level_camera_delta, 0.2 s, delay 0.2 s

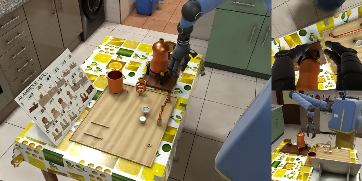R 236 882 1126, 0 100 1, -70 1 -72, 50, tips 0 -37 177, 15 35 178, -15 35 178. Base. Camera 1046, 0 67 74, 100 0 0

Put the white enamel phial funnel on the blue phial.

R423504426498528501501t500500500i500500500m500501500 B500500500
